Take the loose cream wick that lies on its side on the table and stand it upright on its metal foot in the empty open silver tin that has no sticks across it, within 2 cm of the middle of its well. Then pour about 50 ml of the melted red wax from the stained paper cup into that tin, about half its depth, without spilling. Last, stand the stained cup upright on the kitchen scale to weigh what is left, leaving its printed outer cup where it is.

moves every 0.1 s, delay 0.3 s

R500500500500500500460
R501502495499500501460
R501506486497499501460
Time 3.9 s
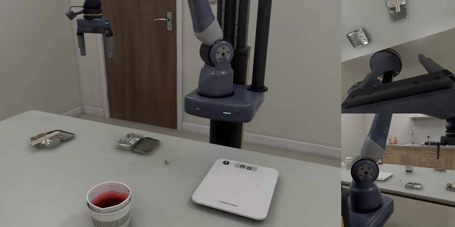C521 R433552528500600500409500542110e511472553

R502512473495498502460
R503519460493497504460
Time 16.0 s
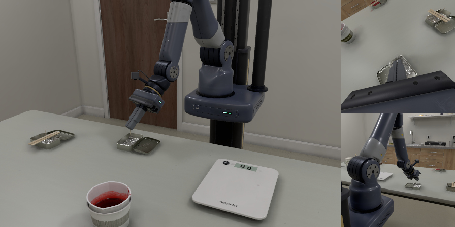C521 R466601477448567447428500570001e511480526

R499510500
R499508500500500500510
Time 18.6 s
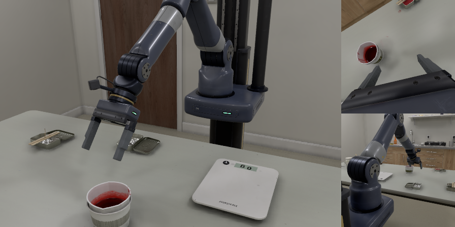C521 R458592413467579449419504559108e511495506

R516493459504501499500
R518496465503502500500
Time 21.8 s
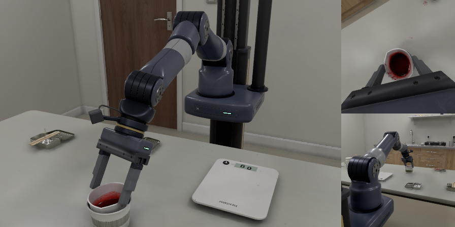C521 R469598383468585458420500560077e516525484

R500467504
R500468510501501500500
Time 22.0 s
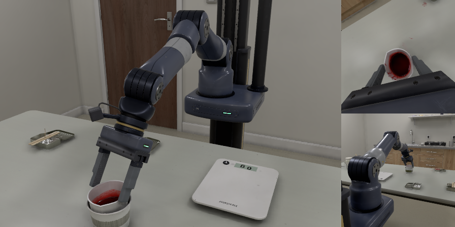C521 R469596383468585458420500560077e516523485

R501479525503502500500
R501492539505503499500
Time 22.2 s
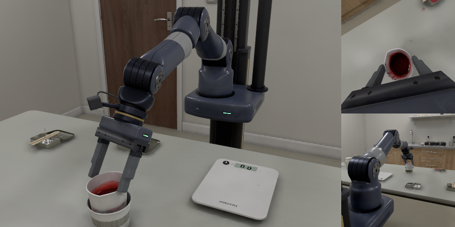C521 R469590383468585458420500560077e516521486

R501497546506504498500
R502499546506505498500
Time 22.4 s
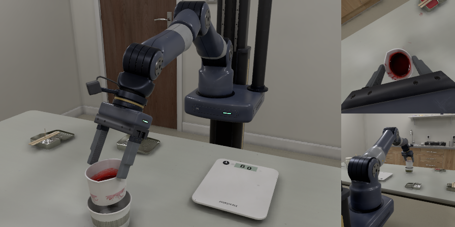C521 R469583385468585458421500561077e517517487

R502499548506505499500
R502499548506504499500
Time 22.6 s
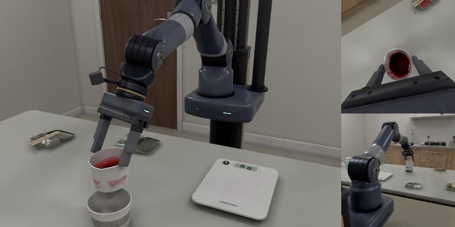C521 R469581393467587462422498562077e517508492

R501499548506504498500
R502500547507505498500
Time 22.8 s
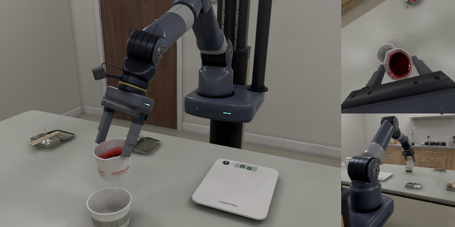C521 R469581403467589467424496565077e518501497

R502500546507505499500
R502500547506504499500
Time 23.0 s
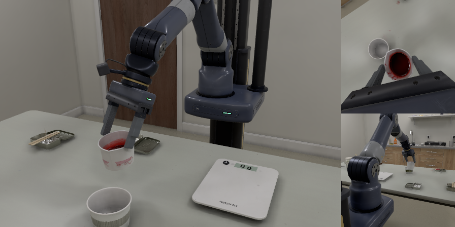C521 R469581413467590472426494567077e519495502

R502499547506504498500
R502499547506505498500
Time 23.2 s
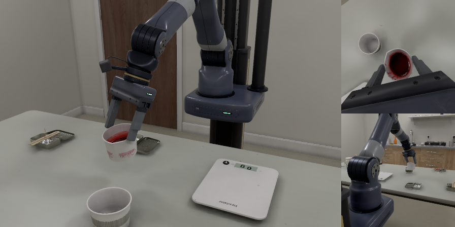C521 R469581424467592477428492569077e520490507

R501499547506505499500
R502499547506504499500
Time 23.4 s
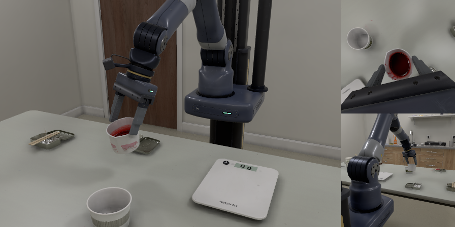C521 R470581434467593482431489571077e520486511

R502499546506504498500
R502499547506504498500
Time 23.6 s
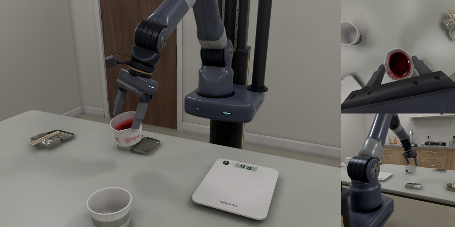C521 R470581444468594488433487573077e521482516

R502499547506504499500
R502499546506505499500
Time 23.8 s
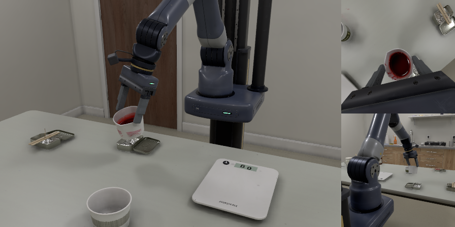C521 R470581454468595493435484574077e522479521

R502499546507505498500
R502501545507504498500
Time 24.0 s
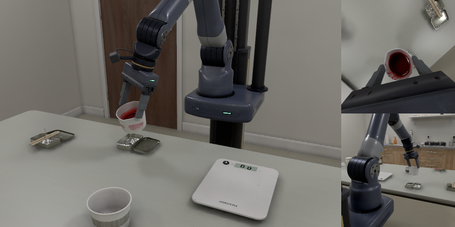C521 R470581465470595498437482576077e523476526

R502508536508503498500
R501515527510503497500
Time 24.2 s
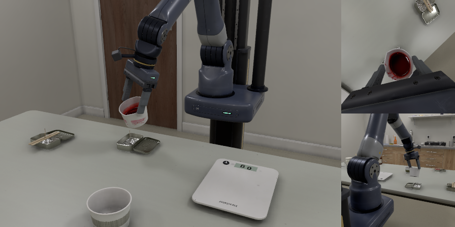C521 R471581475470595503440479577077e524474530

R500520513510502496500
R500522503509500496500
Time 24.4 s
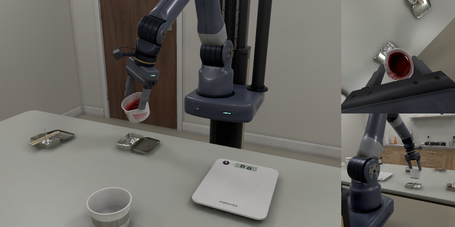C521 R471581484472596509442476578077e525472534

R500519500508500497500
R499512500505500498500
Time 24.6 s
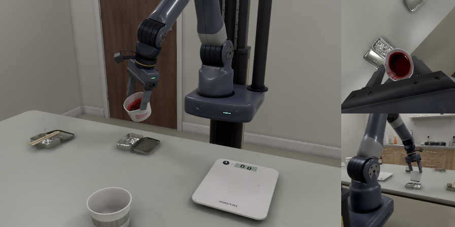C521 R471585491474595517443471577077e523473533

R500505500
hold
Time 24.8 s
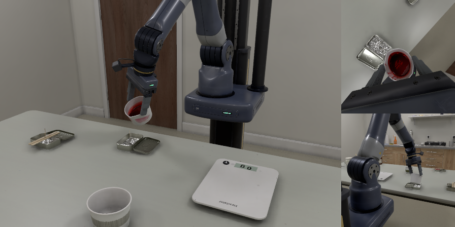C521 R471590492477594523442467575077e520476528

hold
hold
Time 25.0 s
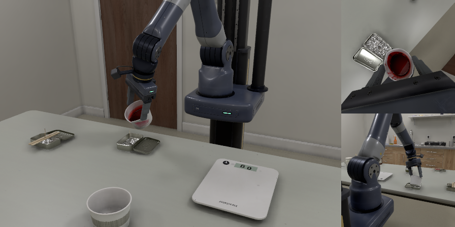C521 R471593491479594528442465573077e518478525

hold
hold
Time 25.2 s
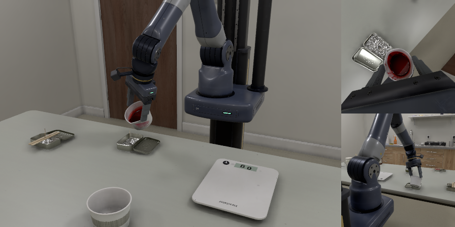C521 R471593491479594528442465573077e518478524

hold
hold
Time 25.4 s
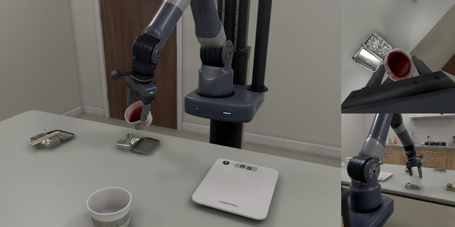C521 R471593491479594528442465573077e518478525

hold
hold
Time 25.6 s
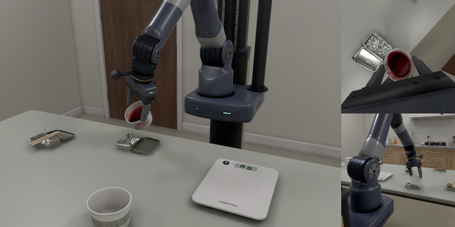C521 R471593491479594528442465573077e518478525

hold
hold
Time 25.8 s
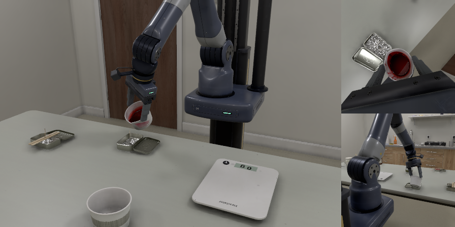C521 R471593491479594528442465573077e518478525

R500501500503500499500
R499502500505500498500
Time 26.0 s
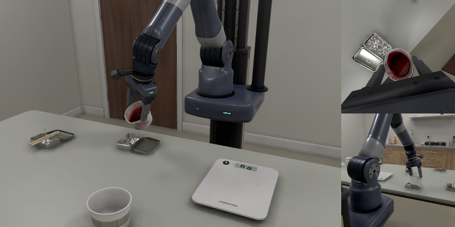C521 R471593491479594528442465573077e518478525

R499502499507500497500
R500500499507500497500
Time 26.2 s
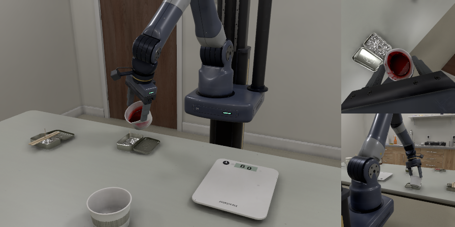C521 R471593491479594528442465573077e518478525

R500499499506500497500
R500498499505500498500
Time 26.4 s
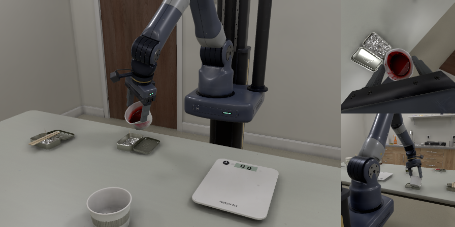C521 R471594491480593531441463572077e517480523

R499498499505500498500
R499498500505500498500
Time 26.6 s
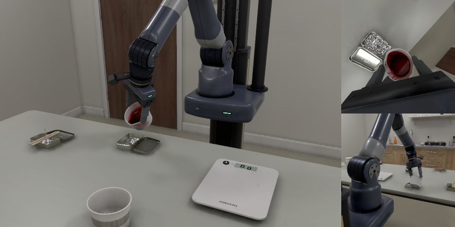C521 R471594491482591537440461570077e515482520

R500498500505500498500
R500498499505500498500
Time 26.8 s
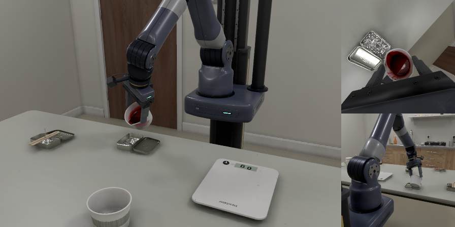C521 R471593490484590540440459568077e515483519

R500498499505500498500
R499498500504500498500
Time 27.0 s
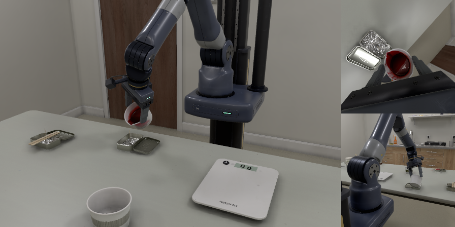C521 R470593490485589544439457567077e514484517

R499498500504500498500
R500498500505500498500
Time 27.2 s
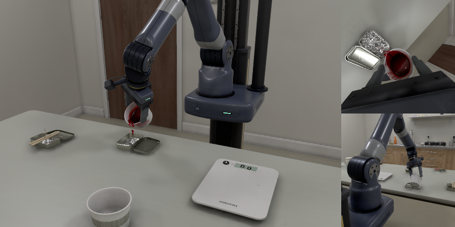C521 R470593490487587547438455565077e513486515

R500498499505500498500
R500498499505500498500
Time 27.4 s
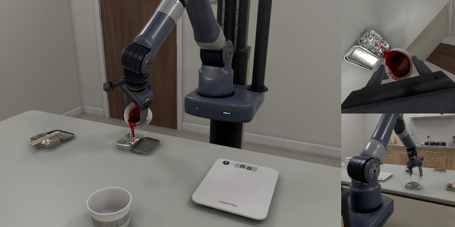C521 R470593490488586550438454563077e512487514

R499498499504500498500
R499498500504500498500
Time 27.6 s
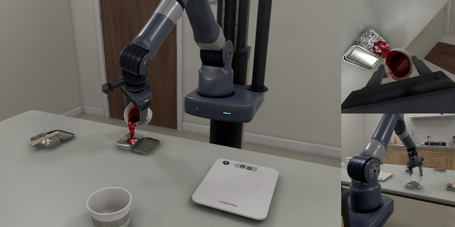C521 R470592489489584553437453562077e512489513

R500498500505500498500
R500498499505500498500
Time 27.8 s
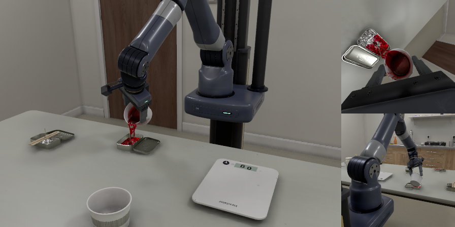C521 R470592489491582556436452560077e511490511

R500499499505500498500
R499499499505500498500
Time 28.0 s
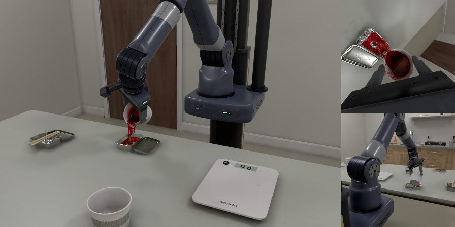C521 R470592489492580559435451558077e510492510

R499498500505500498500
R500498500504500498500
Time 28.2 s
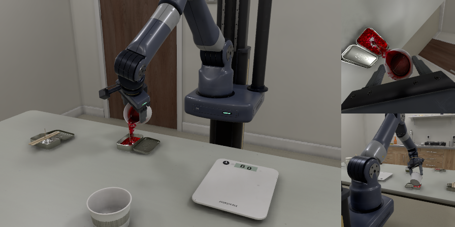C521 R470591488493578562435449556077e510493508

hold
hold
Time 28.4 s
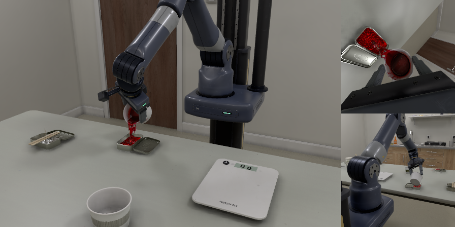C521 R470591488494576565434448554077e509495507

hold
hold
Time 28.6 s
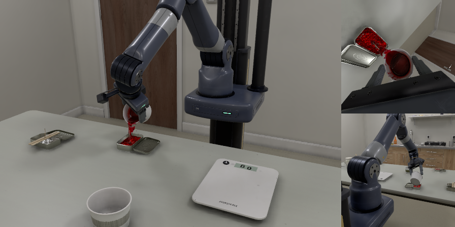C521 R469591488495574568433448553077e508497506

hold
hold
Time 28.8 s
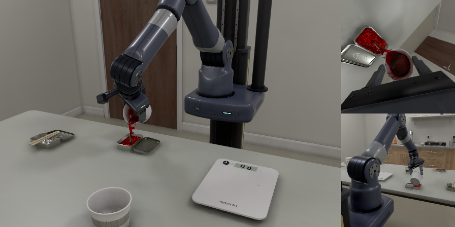C521 R469591488496573568433447552077e508497505

hold
hold
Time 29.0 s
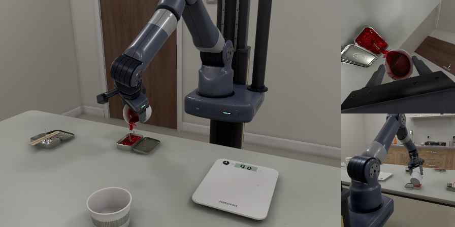C521 R469591488496573568433447552077e508497505

hold
hold
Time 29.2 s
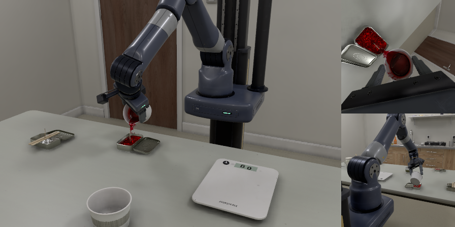C521 R469591488496573568433448553077e508497505

hold
hold
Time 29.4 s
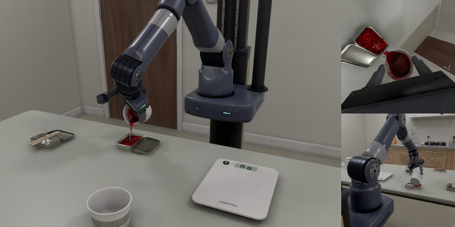C521 R469591488496573568433448553077e508497505

R500500501497500501500
R501501503494500503500
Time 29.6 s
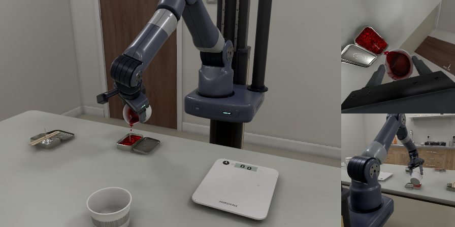C521 R469591488496573568433448553077e508497505

R502501504490500505500
R502502505487500506500
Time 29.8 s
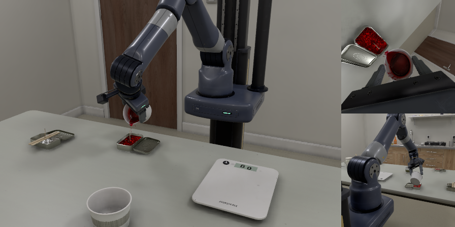C521 R469591488496573568433448553077e508497505

R502503505486500506500
R502503504487500505500
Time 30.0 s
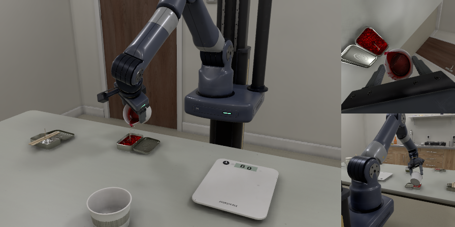C521 R470591488494576565434448555077e509495507

R501502503489500504500
R501501503492500503500
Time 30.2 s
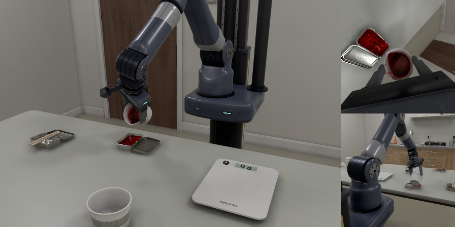C521 R470592489491582557436451560077e511490511

R501500502495500502500
hold
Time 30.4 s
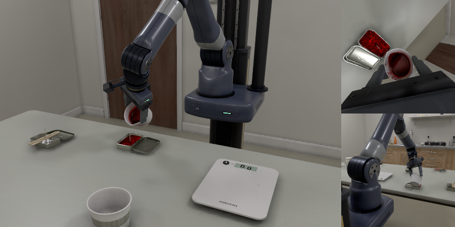C521 R470593490487586549438455564077e513486515

hold
hold
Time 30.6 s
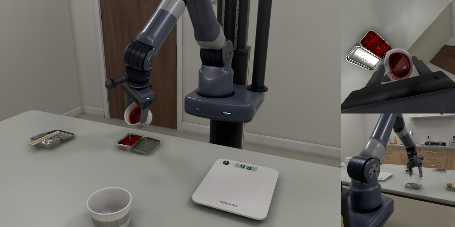C521 R470593490485589543439458567077e514484517

hold
hold
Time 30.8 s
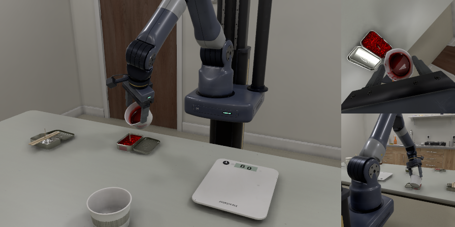C521 R471593490484590541439459568077e514483518

hold
hold
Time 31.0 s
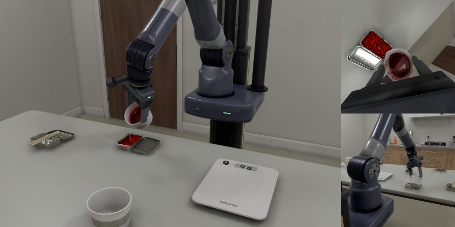C521 R471593490485590541439459568077e514483518

hold
R500499501498500501500
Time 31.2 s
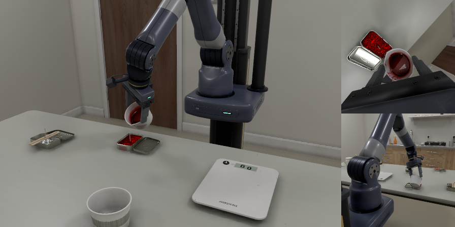C521 R471593490485590541439459568077e514483518

R500498502496500502500
R500496502493500503500
